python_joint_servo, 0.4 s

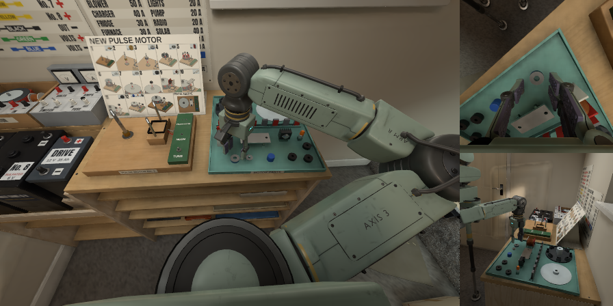R joints 75 102 -71 130 112 -96 96, 565 -42 58, 0 0 -100, 62 79 0, 46. Torso joints 565. Base. Head -3 52. Camera 231 -4 468, 62 -4 -78, -6 -100 0
arm.servo_j([1.305, 1.781, -1.235, 2.267, 1.950, -1.681, 1.683])
arm.gripper.move(0.046)
torso.move(0.565)
base.move(0.000, 0.000, 0.000)
head.move(-0.057, 0.901)

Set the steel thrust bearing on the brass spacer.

arm.servo_j([1.305, 1.774, -1.245, 2.272, 1.939, -1.679, 1.675])
head.move(-0.055, 0.899)
